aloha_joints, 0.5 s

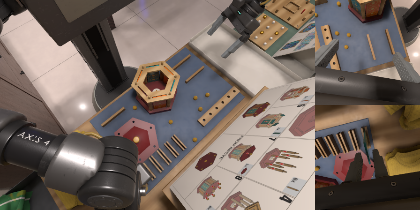R joints 107 18 -126 67 -68 27 138, 643 -265 157, -1 0 -100, 0 -100 0, 22. L joints 108 51 -107 102 -62 37 31, 493 251 230, -15 -54 -83, -89 45 -13, 110. Torso joints 728. Base. Camera 666 -185 703, -28 23 -93, 67 74 -1
[1.887, 0.888, -1.860, 1.787, -1.079, 0.651, 0.544, 1.00, 1.861, 0.321, -2.200, 1.162, -1.189, 0.465, 2.407, 0.20, 0.728, 0.000, 0.000, 0.000]

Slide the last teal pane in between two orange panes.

[1.886, 0.887, -1.861, 1.787, -1.079, 0.651, 0.543, 1.00, 1.837, 0.327, -2.193, 1.169, -1.173, 0.438, 2.416, 0.20, 0.728, 0.000, 0.000, 0.000]
